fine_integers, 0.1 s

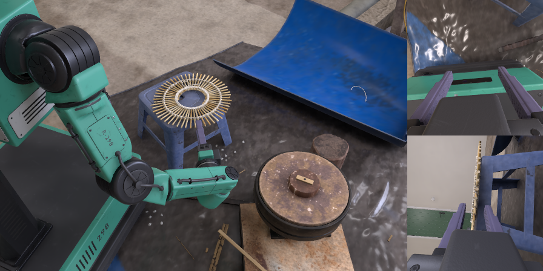R 391 -291 208, 85 52 0, 0 0 -100, 32. L 271 -33 275, 0 0 -100, 0 -100 0, 80. Camera -291 -615 1014, 61 28 -74, 38 -92 -3
39062,-29103,20800,-14170,7942,-7944,3201,27053,-3315,27538,-31397,16,38,8000

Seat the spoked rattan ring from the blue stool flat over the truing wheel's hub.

40273,-28340,20688,-14229,7990,-7952,3201,27052,-3312,27511,-31406,14,24,8000
